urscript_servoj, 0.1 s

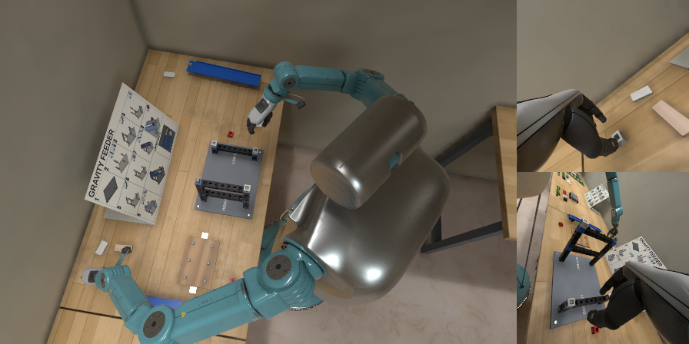R joints 39 42 -42 112 73 -73 -28, 410 -139 210, 0 0 -100, 25 97 0, 21, tips 15 22 125, 15 73 125, 6 43 74. L joints 57 61 -90 63 42 -32 76, 499 559 58, 0 0 -100, -80 -60 0, 21, tips 15 -22 124, 15 -73 125, 6 -44 74. Torso joints 385. Base. Camera 90 343 1282, 19 -31 -93, -78 -63 5
servoj([0.6846, 0.7410, -0.7385, 1.9540, 1.2690, -1.2740, -0.4826]) # right
rq_move(198) # right
set_thumb([0.015, 0.022, 0.125]) # right
set_index([0.015, 0.073, 0.125]) # right
set_middle([0.006, 0.043, 0.074]) # right
servoj([0.9991, 1.0621, -1.5739, 1.0980, 0.7245, -0.5505, 1.3266]) # left
rq_move(198) # left
set_thumb([0.015, -0.022, 0.124]) # left
set_index([0.015, -0.073, 0.125]) # left
set_middle([0.006, -0.044, 0.074]) # left
set_torso([0.385])
set_base([0.000, 0.000, 0.0000])

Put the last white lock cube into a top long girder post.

rq_move(197) # right
set_thumb([0.016, 0.022, 0.125]) # right
servoj([0.9804, 1.0435, -1.5718, 1.0671, 0.7151, -0.5303, 1.3356]) # left
rq_move(209) # left
set_thumb([0.015, -0.026, 0.124]) # left
set_index([0.015, -0.069, 0.125]) # left
set_base([0.000, 0.000, 0.0001])
